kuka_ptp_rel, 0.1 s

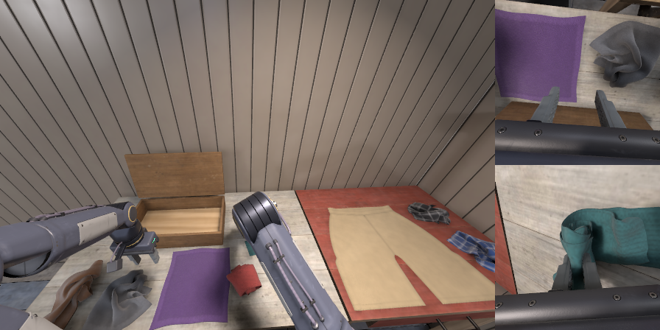R joints -40 72 -35 81 -20 47 24, 545 -127 57, 12 -48 -87, -20 85 -49, 13. L joints -34 13 -51 115 -11 52 -9, 368 310 221, 0 -1 -100, 0 100 -1, 51. Torso joints 563. Base. Camera 62 -5 796, 83 -6 -56, -8 -100 0

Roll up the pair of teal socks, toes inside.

R: PTP_REL {A1 -2.29, A2 2.42, A3 -1.19, A4 -0.29, A5 -1.12, A6 0.47, A7 1.92}
R: GRIP(7.1)
